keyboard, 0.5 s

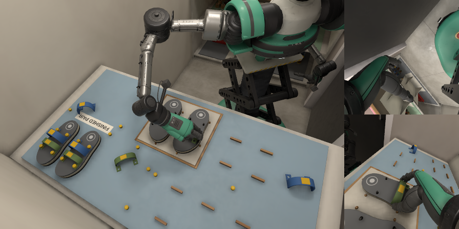R -10 681 403, 15 96 25, 87 -1 -49, 75, tips 15 4 125, 23 95 127, 7 94 126, -10 43 56, -22 42 50. L 663 943 872, -37 61 70, -82 -57 7, 96, tips 15 12 123, 21 -106 124, 4 -106 125, -13 -107 122, -28 -104 102. Base. Camera 1596, -8 81 58, 99 10 0

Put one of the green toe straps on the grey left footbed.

R> d1 f2 x15
